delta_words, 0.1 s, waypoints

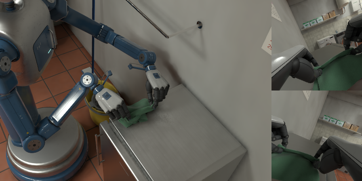R 8 1273 933, 52 83 -22, 48 -50 -72, 0, tips 17 55 176, 24 79 178, 10 64 89, -14 61 80, -31 59 72. L 157 1291 1030, 0 85 -53, -49 46 74, 0, tips 27 -57 175, 24 -79 177, 10 -64 89, -14 -61 80, -31 -59 72. Camera 2176, 3 75 66, 100 -4 0

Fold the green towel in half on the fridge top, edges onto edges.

R left 7 down 1 away 10 tipaway 0t507525490i503476490m500500500r500500500l501500500 L left 7 away 10 tipaway 0t497479491i503521491m500500500r500500500l501500500
